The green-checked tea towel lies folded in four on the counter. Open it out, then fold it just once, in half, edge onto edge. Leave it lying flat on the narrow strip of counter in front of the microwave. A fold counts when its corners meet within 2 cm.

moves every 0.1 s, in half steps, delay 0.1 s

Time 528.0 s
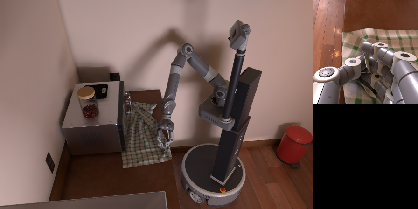C540 R504808503488570430402480496000t500492675i530500676m500513680r470502678e546701625

hold
hold
R501494498503502499500
R503484495507502499500
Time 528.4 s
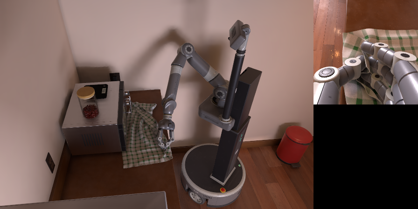C540 R505808503488570430402480496000t500492675i530500676m500513680r470502678e547701625

R502472492512502499500t500507497m500489496r500498499
R498460495515502501500t500504498i500501500m500490496r500501500
R497454494519502503500t500503499i500502501m500491497
R499454493519502503500r500502501
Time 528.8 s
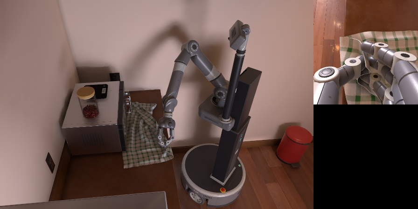C540 R505801502487577437402480496000t500492675i530501676m500513680r470499676e553691617

R497452492517502502500t500504498
R492450494517502502500
R487446495516502504500
R483442494516502504500
